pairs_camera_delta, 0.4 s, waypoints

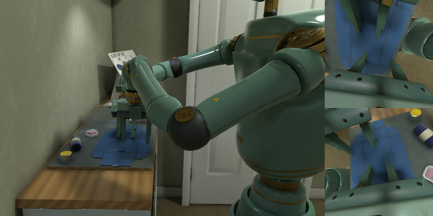R -122 90 881, -2 90 -44, -100 -2 -1, 37. L -82 95 811, -5 96 26, 100 6 0, 64. Base. Camera 349, 1 -96 -26

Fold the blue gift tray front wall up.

R: position x=+1 y=+16 z=+4 rotation rx=+1.3 ry=-0.1 rz=-0.1 grip=+1 | L: position x=-4 y=+1 z=+1 rotation rx=+0.0 ry=+0.0 rz=-0.1 | base forward=+0 left=+0 turn_left=+0.0
